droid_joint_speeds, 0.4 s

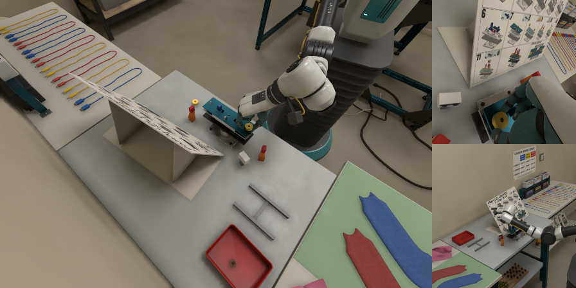R joints 66 -7 54 -37 -102 63, 663 -258 112, -5 4 -100, 34 -94 -6, 13, tips 14 28 124, 16 67 125, 7 44 73, -10 40 65, -21 39 58. Torso joints 249. Base. Camera 1043 -207 630, -46 -20 -87, -43 90 2

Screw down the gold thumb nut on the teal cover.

[-0.33, 0.28, 0.88, 1.15, 0.24, -1.81, 0.79, -0.001, -0.006, 0.001, -0.001, 0.002, 0.001, 0.000, 0.000, 0.003, 0.000, 0.000, 0.002, 0.000, 0.000, 0.003, 0.000, 0.000, 0.000, 0.000]
